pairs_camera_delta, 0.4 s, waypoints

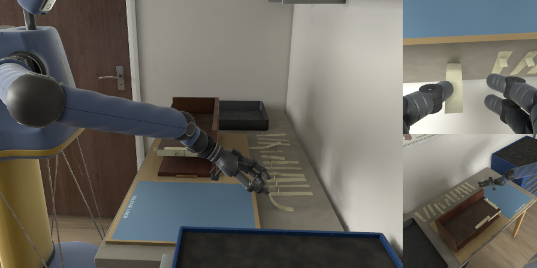R 202 163 1228, 83 53 16, 10 -43 89, 42, tips 0 -33 177, 15 31 178, -15 31 178. Base. Camera 649, 0 -94 -34

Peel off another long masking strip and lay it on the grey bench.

position x=+0 y=-2 z=+0 grip=-1 thumb thumb_x=+0 thumb_y=+1 thumb_z=+0 index index_x=+0 index_y=+0 index_z=+0 middle middle_x=+0 middle_y=+1 middle_z=+0 | base forward=+0 left=+0 turn_left=+0.0
